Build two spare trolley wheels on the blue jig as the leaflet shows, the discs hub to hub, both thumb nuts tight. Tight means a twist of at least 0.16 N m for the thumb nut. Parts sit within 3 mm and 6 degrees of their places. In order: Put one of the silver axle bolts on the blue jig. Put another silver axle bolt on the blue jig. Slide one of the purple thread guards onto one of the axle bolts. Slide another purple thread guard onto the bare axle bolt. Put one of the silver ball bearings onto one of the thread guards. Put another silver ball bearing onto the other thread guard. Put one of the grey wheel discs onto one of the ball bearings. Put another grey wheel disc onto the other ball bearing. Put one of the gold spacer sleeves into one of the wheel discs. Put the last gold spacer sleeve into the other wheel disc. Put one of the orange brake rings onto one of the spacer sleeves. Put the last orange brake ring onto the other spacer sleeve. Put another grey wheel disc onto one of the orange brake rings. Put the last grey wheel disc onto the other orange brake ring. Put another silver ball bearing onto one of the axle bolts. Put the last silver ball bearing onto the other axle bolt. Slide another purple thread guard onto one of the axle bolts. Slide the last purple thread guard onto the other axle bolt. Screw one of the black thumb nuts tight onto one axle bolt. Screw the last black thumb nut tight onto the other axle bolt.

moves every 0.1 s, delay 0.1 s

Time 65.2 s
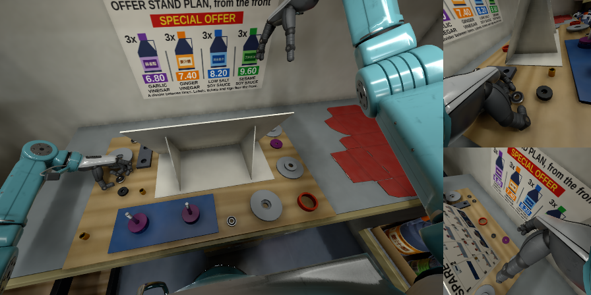C549 R536543370490593465452526584096t515488623i521606624m504606625e574536315 L411631324536588470436500424026t516482607i516425607m506456574e393590253

Li500505500
Li500505500
Li500505500
Lt499503500i501505500
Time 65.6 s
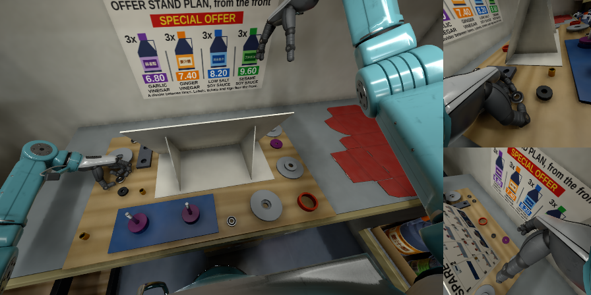C549 R536543370490593465452526584096t515488623i521606624m504606625e574536315 L411631324536588470436500424019t517478607i517431608m506456574e393590253

Li501505500
L500500500t499502500i500501500
L500499500t500497500i500501499
L499498500t500494499i500502498m500500497
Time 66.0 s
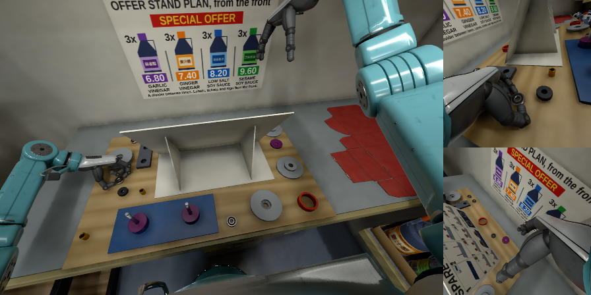C549 R536543370490593465452526584096t515488623i521606624m504606625e574536315 L411631324536588470436500424018t517479606i518436608m506456574e393590253

L499495500
L500492500t500497499i500502499m500500497
L500490500m500500497
L500489500i501503499m500500497
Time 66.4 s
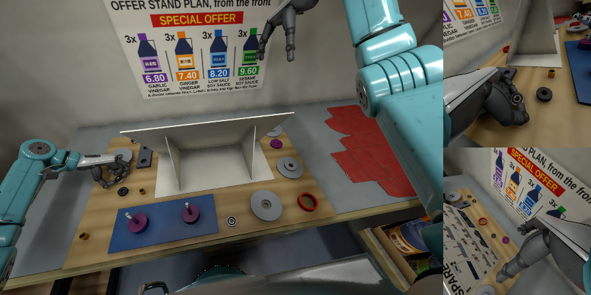C549 R536543370490593465452526584096t515488623i521606624m504606625e574536315 L411629324536588470436500424015t517475606i518435607m506456571e393590253

L500488500m500500497
L501488500
L500492500
L500497500
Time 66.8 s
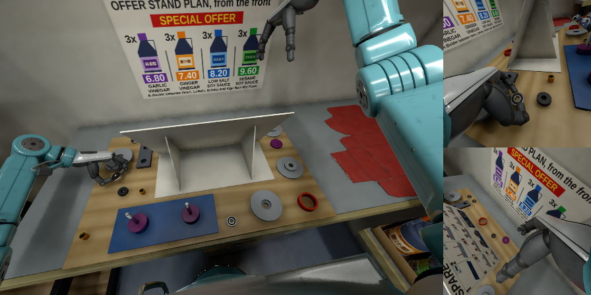C549 R536543370490593465452526584096t515488623i521606624m504606625e574536315 L411625324536588470436500423015t517475606i518435607m506456568e392589253

hold
hold
L504494495500501500500
L509487489500502500500
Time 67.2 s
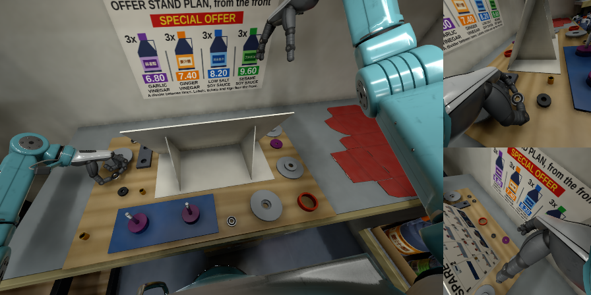C549 R536543370490593465452526584096t515488623i521606624m504606625e574536315 L411624323536588470435500424015t517475606i518435607m506456567e392589253

L515480481500503500500
L520477475499504500500i500504499m500500499
L524477472499504500500t500498499m500499498
L525479471500504500500t500497499i500505498
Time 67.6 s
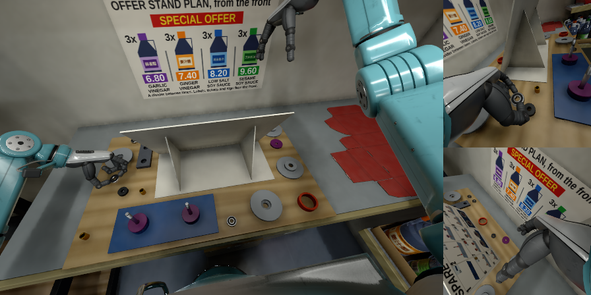C549 R536543370490593465452526584096t515488623i521606624m504606625e574536315 L418615315534589468432500427015t517475606i518435608m506456567e390590247

L525481470500504500500i501506498m500499498
L525483469499504500500t500496498m500500498
L526485468499504499500i501507497m500500498
L527487468500504499500
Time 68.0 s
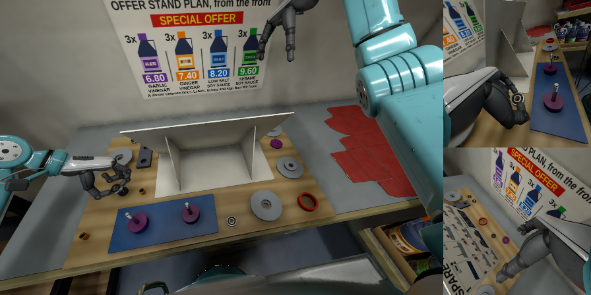C549 R536543370490593465452526584096t515488623i521606624m504606625e574536315 L429607302531589467428499431015t518474607i518435608m506455564e387591239

L527489468500504500500i501506497
L526492469499504500500e503506486
L520496476499504499500
L513500484
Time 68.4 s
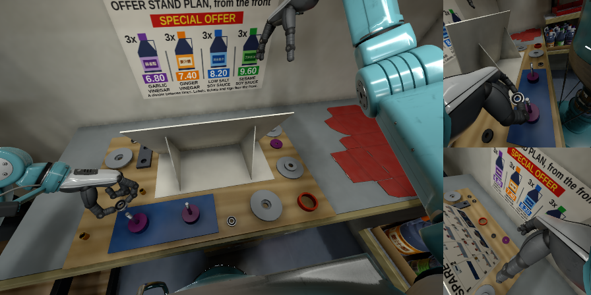C549 R536543370490593465452526584096t515488623i521606624m504606625e574536315 L439603288529589465424499435014t518474607i517435608m506455563e387593231

L506502492
L502501498t499499498i501505498m500500499
Lt499500499i501504499m500500501
Lm500500502
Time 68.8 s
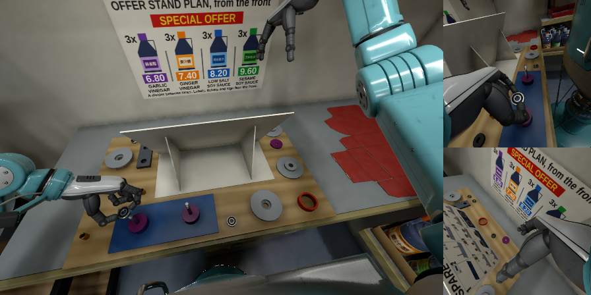C549 R536543370490593465452526584096t515488623i521606624m504606625e574536315 L442603285529589464423499436015t518474607i518435608m506455563e388594229

Li500504498
Lm500500502
hold
hold
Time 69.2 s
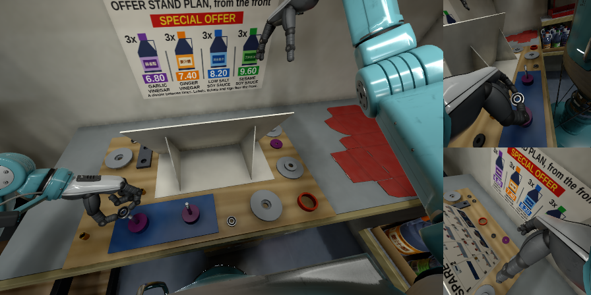C549 R536543370490593465452526584096t515488623i521606624m504606625e574536315 L442603285529589464423499436015t517475607i518435608m506455566e388594229

L500502501
L500505501501500499500
L500507501
L500507501
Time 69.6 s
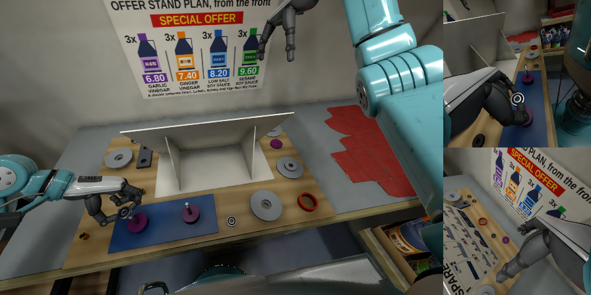C549 R536543370490593465452526584096t515488623i521606624m504606625e574536315 L442605286530589465423500436015t517475607i518435608m506455566e388595229

L500508500
L500508500
L500505500
hold
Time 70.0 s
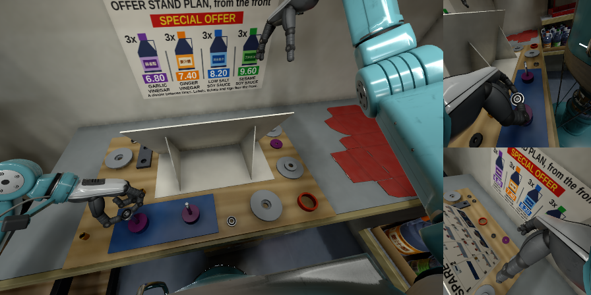C549 R536543370490593465452526584096t515488623i521606624m504606625e574536315 L442608286530589465423501436015t517475607i518435608m506455566e389595227

hold
L500512500
L500524500
L500531500
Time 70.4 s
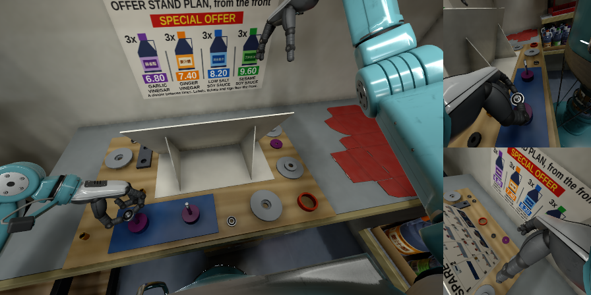C549 R536543370490593465452526584096t515488623i521606624m504606625e574536315 L442611286530589465423501436015t517475607i518435608m506455566e390596226

L500530500t499499499i500502499m500500501
L501523500i500501500m500500501
L501516500t500501500i500499500m500500499
L500508500t500502500i500498500m500500499
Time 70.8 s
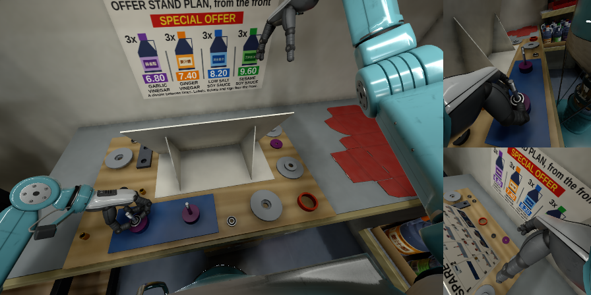C549 R536543370490593465452526584096t515488623i521606624m504606625e574536315 L442622286530589465423500436015t517476607i518435608m506455567e392598223

Lt500502500i500498500
L500500500t499503500i499497500
L500497500t499506501i499493500m500500502
L500492500t498507500i499492500m500501505
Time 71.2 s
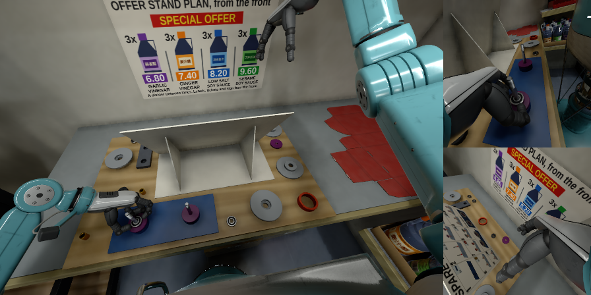C549 R536543370490593465452526584096t515488623i521606624m504606625e574536315 L442624286530589465423501436020t517479607i517432608m506455566e392599222

L500486500t499503500m500500506
L500478501t500499499m500500505e497498508
L499471502m500500504e496496511
L498469503
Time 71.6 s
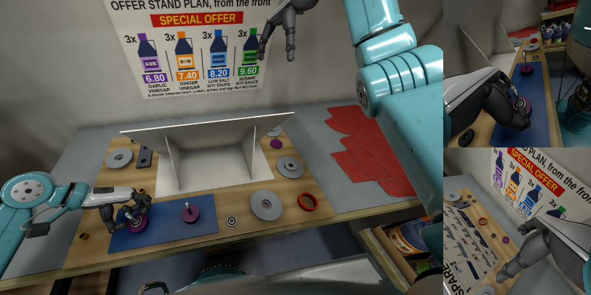C549 R536543370490593465452526584096t515488623i521606624m504606625e574536315 L442616286530589465423501436027t516482607i516425608m506456572e391598224

L495471505
L493476509
L491483511
L494491507
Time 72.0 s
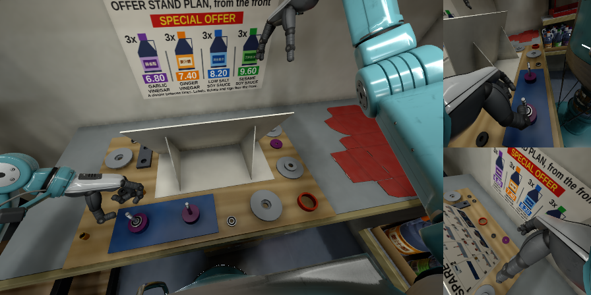C549 R536543370490593465452526584096t515488623i521606624m504606625e574536315 L440605289530589465423501436026t516481606i516425608m506456574e389595230

hold
L500500500
hold
L499500502
L495501510500496500500
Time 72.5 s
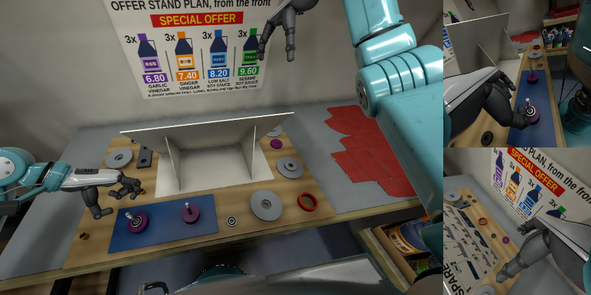C549 R536543370490593465452526584096t515488623i521606624m504606625e574536315 L438603290530589465423501436026t516481606i516425608m506456574e388593232

L490501519500491500500
L485502528500486500500
L482502533500482500500
L481503536500481500500
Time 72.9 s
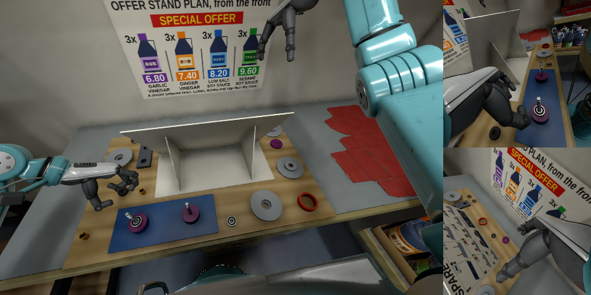C549 R536543370490593465452526584096t515488623i521606624m504606625e574536315 L435604297534589468431500427026t516481606i516425608m506456574e388593234

L481504537500481500500
L481504537501481500500
L481504536501481501500e506502512
L481505536500481501500
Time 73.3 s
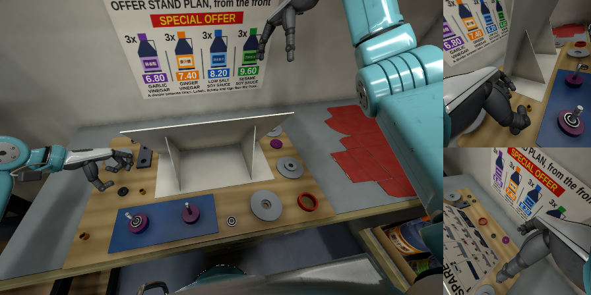C549 R536543370490593465452526584096t515488623i521606624m504606625e574536315 L427605313542588479454500411026t516481606i516425608m506456574e389593238

L481505537500481500500
L481506537501481500500
L481506536501481501500
L482507536501481501500
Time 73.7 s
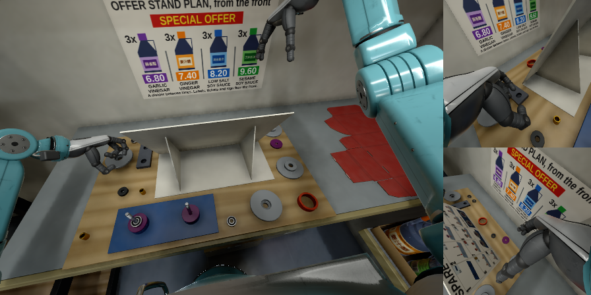C549 R536543370490593465452526584096t515488623i521606624m504606625e574536315 L419607329546588490480500402026t516481606i516425608m506456574e391593244

L482508536500481500500
L482509536500480500500
L482510536501480501500
L483511535501481501500
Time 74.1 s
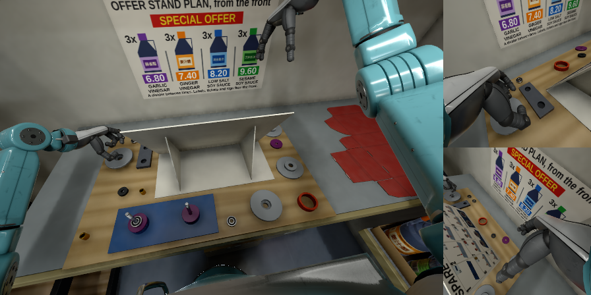C549 R536543370490593465452526584096t515488623i521606624m504606625e574536315 L411611345547588503507500400026t516481606i516425608m506456574e395592252

L483512535501481501500
L483514535500481501500
L484515533500481500500
L488513526501485500500
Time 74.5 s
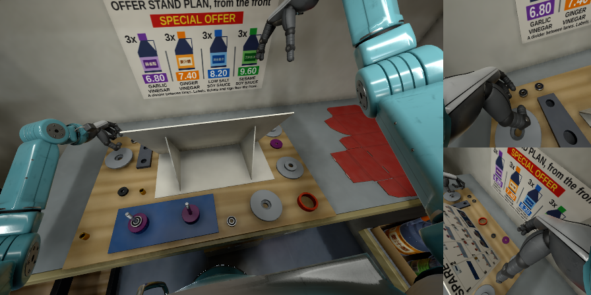C549 R536543370490593465452526584096t515488623i521606624m504606625e574536315 L403617362544588517537499407026t516481606i516425608m506456574e401590263

L492510518501489501500
L496505509
L499502503
hold
